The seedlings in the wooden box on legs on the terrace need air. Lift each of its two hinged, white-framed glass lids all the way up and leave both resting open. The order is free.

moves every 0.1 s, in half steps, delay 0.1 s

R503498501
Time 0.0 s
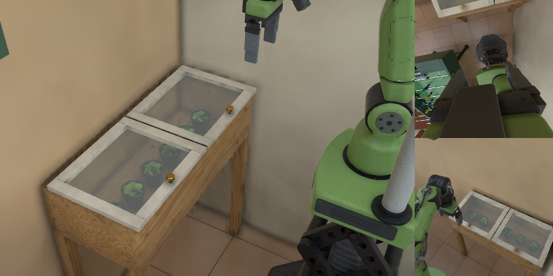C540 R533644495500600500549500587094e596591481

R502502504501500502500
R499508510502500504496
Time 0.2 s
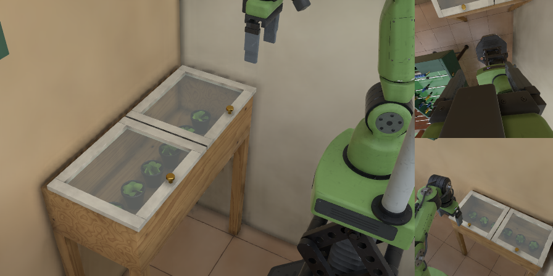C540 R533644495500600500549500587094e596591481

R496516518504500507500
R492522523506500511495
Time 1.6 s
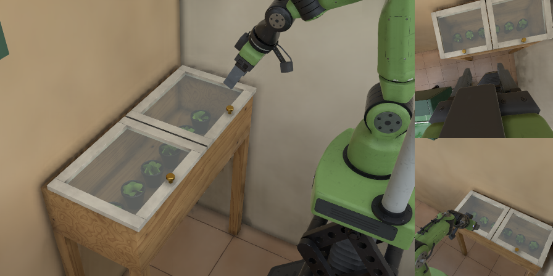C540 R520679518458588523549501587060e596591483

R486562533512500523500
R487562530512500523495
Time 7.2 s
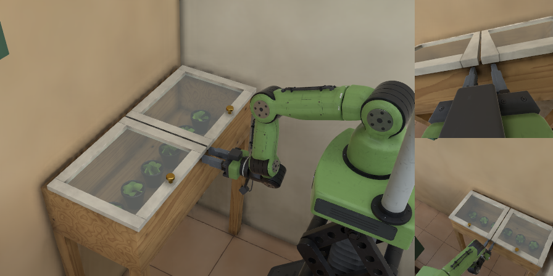C540 R503766543413508548548502588034e547700521

R500486500
R500486500
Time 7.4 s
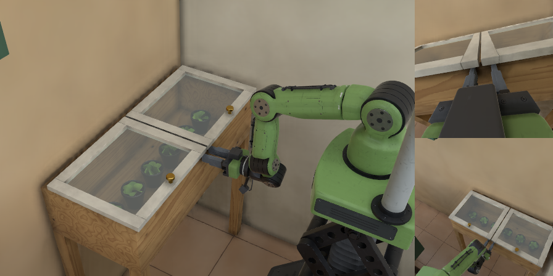C540 R503765543413508548548502588034e547699522

R502484499
R502476499
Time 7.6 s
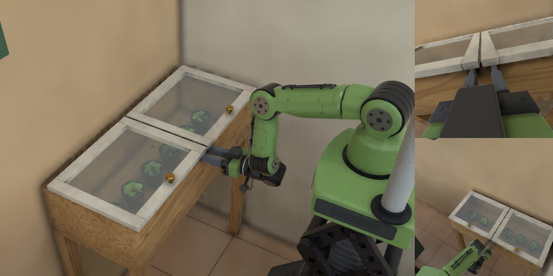C540 R503765543413509548548502588034e547698522

R502466499
R500462500502500504500
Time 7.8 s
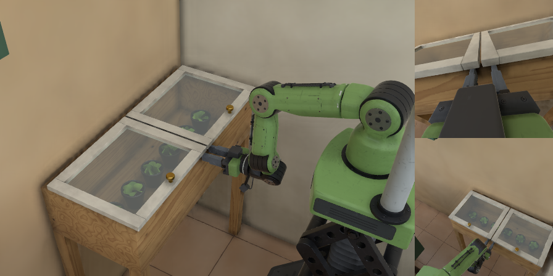C540 R503764543413510548548502588034e547697523

R501464502
R498466501
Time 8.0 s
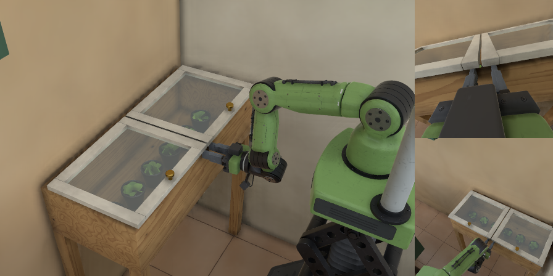C540 R503761543413510548548502588034e547695524

R498464501
R495462503503500505500e502484512
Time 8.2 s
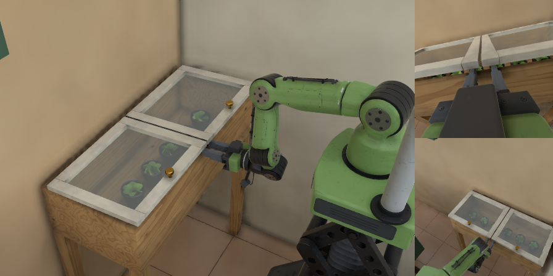C540 R503759543413511548548502588034e547692525

R492462506504500507500
R487462509
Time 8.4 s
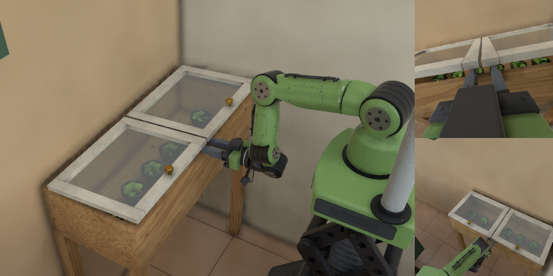C540 R503756543413510548548502588034e547690527

R483462511504500507500
R478458514
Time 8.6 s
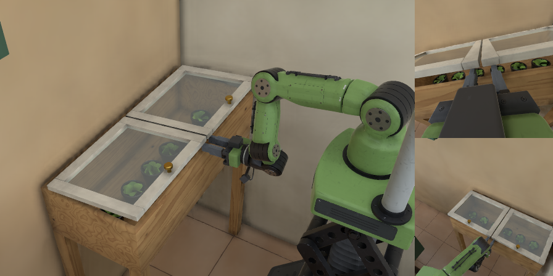C540 R503753543413509548548502588034e547689527

R476460515504500507500
R478460514
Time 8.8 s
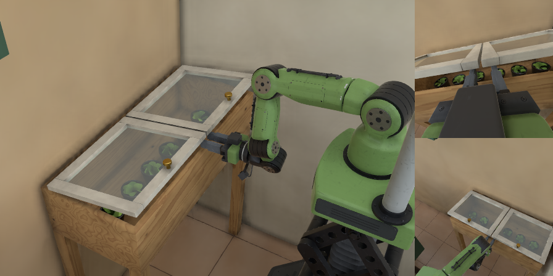C540 R501750544413508548548502588034e547686528

R478460514
R482466512
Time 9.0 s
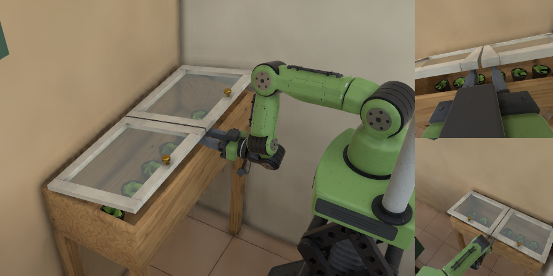C540 R500747545412507548548502588034e547683528

R483468511
hold
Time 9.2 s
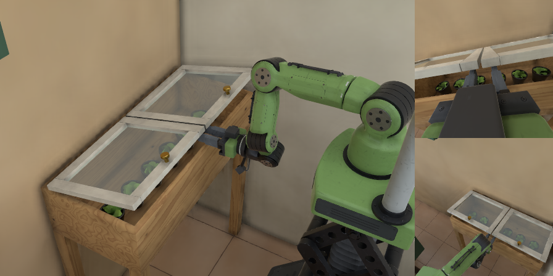C540 R500745545412507548548502588034e546681528

hold
R489486508
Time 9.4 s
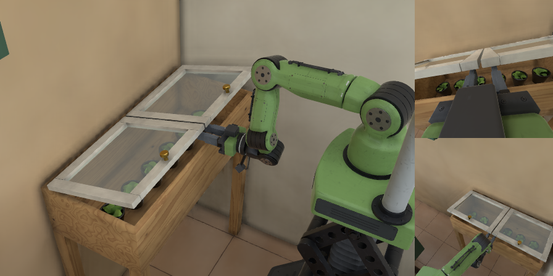C540 R499744545412507548548502588034e546679529

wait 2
R487484509
R486480508503500505500
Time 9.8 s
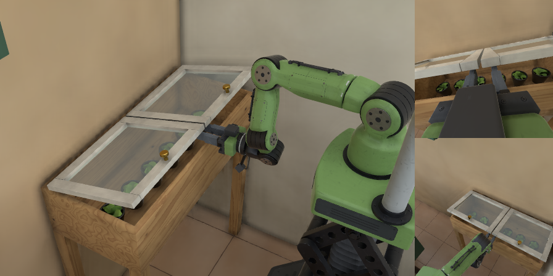C540 R499744545412507548548502588034e546679529

R484472509
R485466510
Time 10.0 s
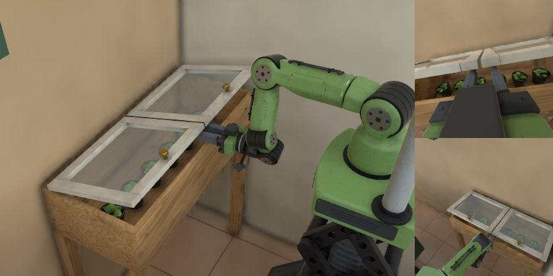C540 R499743545412507548548502588034e546679529

R483462511
R482460512
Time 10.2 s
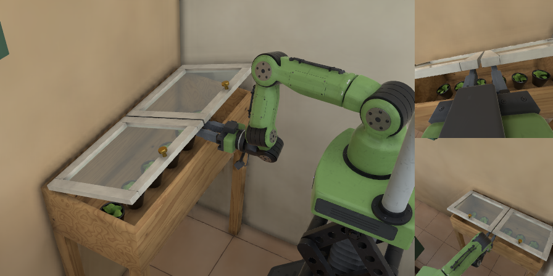C540 R498740546412506548548502588034e546677529

R482454512
R482454512
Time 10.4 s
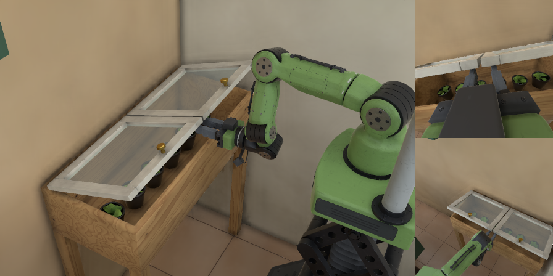C540 R498737546412506548548502588034e546674529

R482454512
R480452513
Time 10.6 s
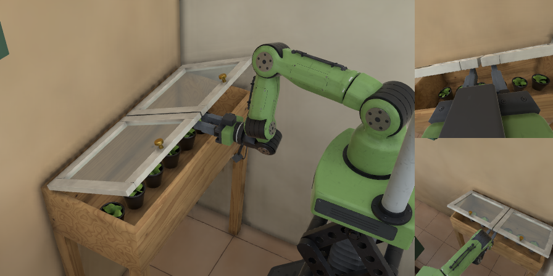C540 R496734547412506548548502588034e546670530

R480450513
R478450514
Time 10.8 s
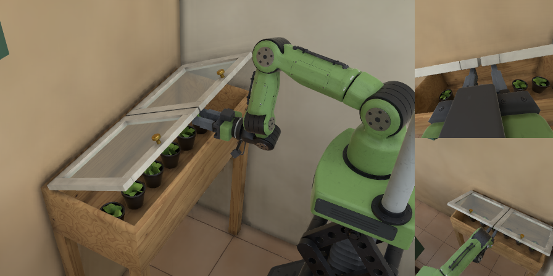C540 R495730548412506548548501588034e546666529

R478452514503502505500
R481454515
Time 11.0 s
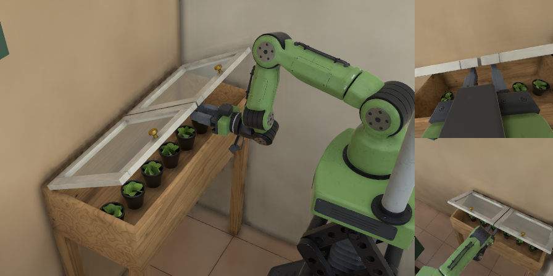C540 R493726548412506548548502588034e546662528

R479456516503500505500
R476456515
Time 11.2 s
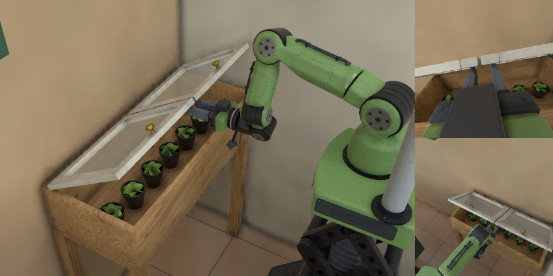C540 R492722549413506548548502588034e546658528

R476456515
R475458518
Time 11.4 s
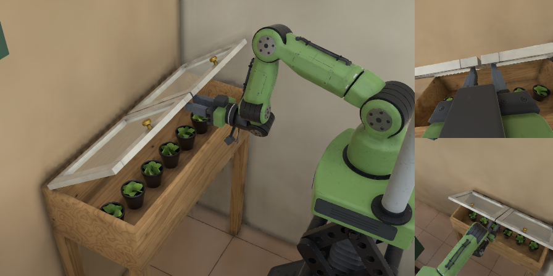C540 R490719550412505548548502588034e545655525

R475460518
R474460519
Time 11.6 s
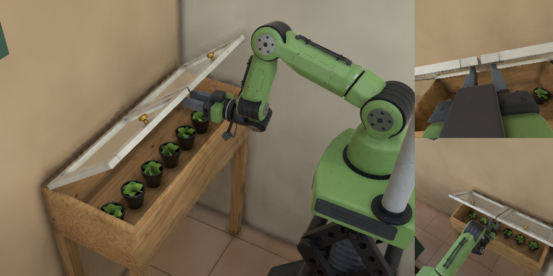C540 R488716551412505548548502588034e544652522

R472460520
R472462520
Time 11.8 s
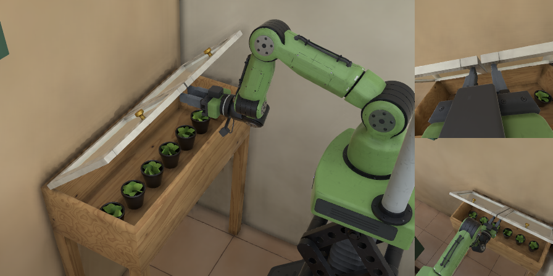C540 R486713553412505548548502588034e542649518

R471464522
R471464522
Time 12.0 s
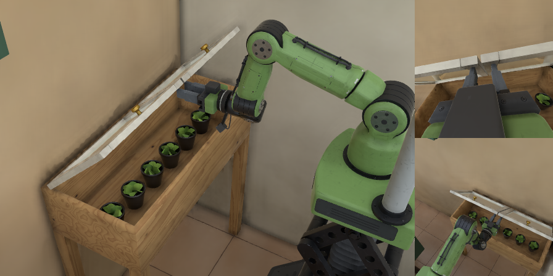C540 R484710554412505547548502588034e540647513

R471468522
R473470521e481506449
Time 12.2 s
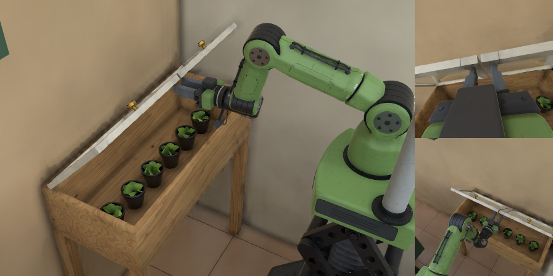C540 R481707555412505547548502588034e537647506

R476474519e487506459
R478476519e492506468
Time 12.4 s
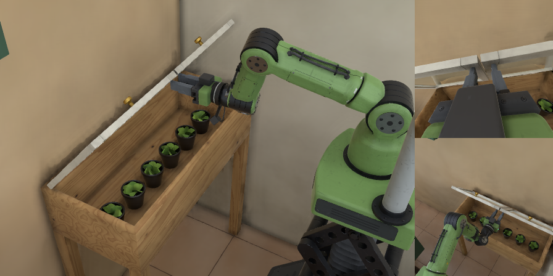C540 R479705556412504547548502588034e535647500

R482480517e494506476
R484484513e497506486
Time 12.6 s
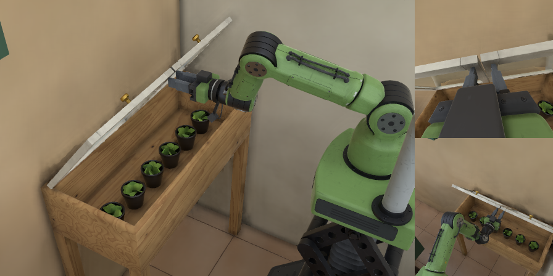C540 R477703557412504547548502588034e534647497

R488488511e499504494
Re499504498
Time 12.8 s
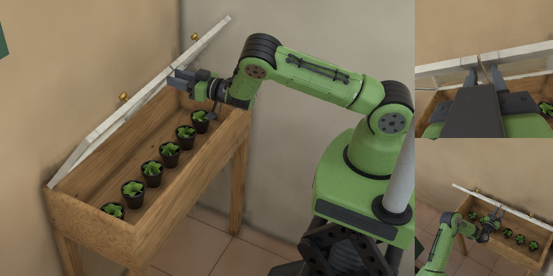C540 R477702558412504548548502588034e533647495

hold
hold
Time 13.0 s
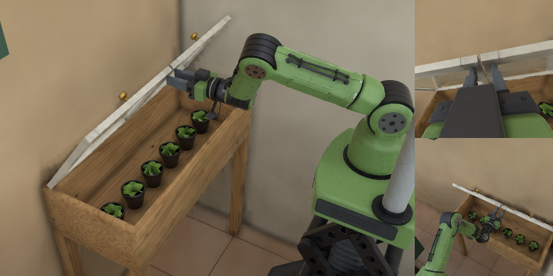C540 R476702558412504548548502588034e533647495

hold
R491490509
R488488511
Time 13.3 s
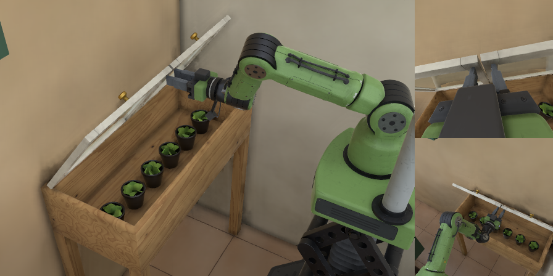C540 R476702558412504548548502588034e533647495

R486486512
R486486512
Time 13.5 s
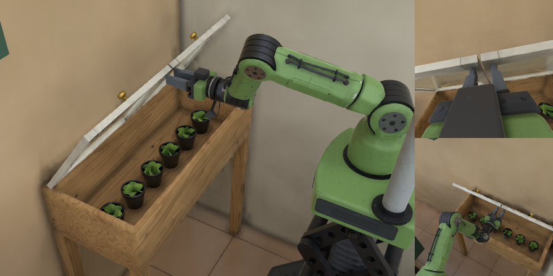C540 R476701558412504548548502588034e533647494

R486486512
R485486510
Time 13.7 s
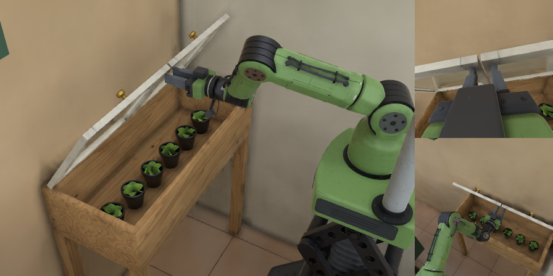C540 R475701558412504548548502588034e533647492

R485486510
R484486513
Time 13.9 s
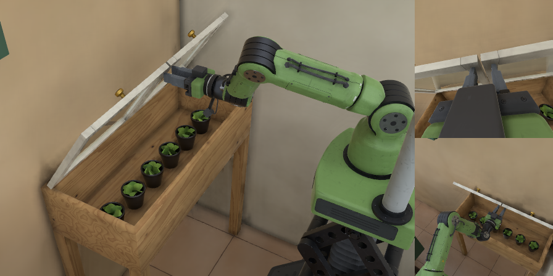C540 R474700559412504548548502588034e533647492

R485486510
R485488510
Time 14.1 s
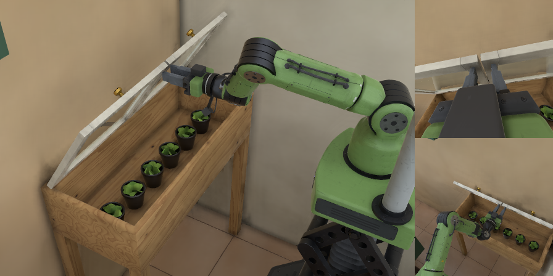C540 R473699559412504548548502588034e532648491

R483488511
R484488513e497510495
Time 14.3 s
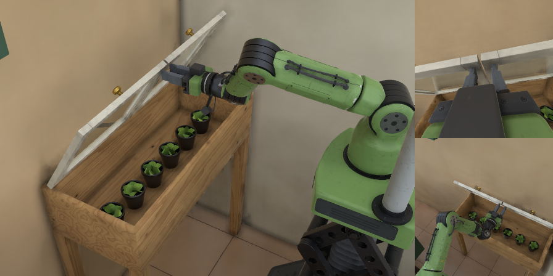C540 R473699560412504548548502588034e532648490

R486488512e498512496
R484488513e498508496
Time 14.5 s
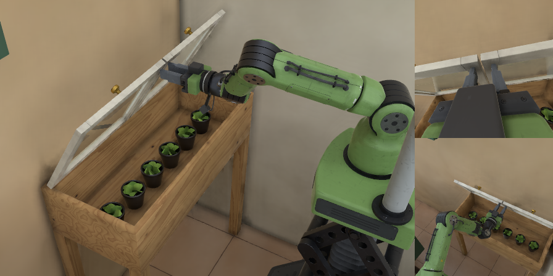C540 R472698560412504548548502588034e532648490

R484488513e499506498
R484488513e498506496
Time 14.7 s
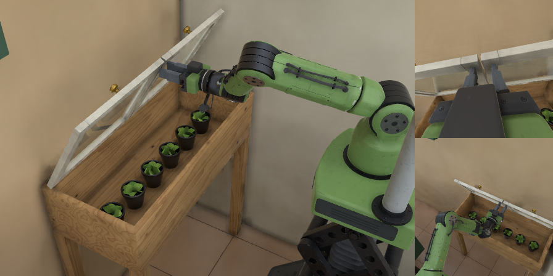C540 R471697561412504548548502588034e532649489

R486488512e498506496
R484488513
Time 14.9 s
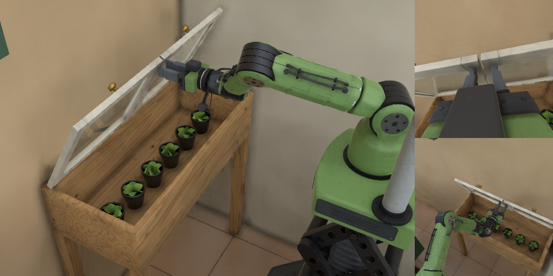C540 R470697561412504548548502588034e532649489

R486490512
R486490512
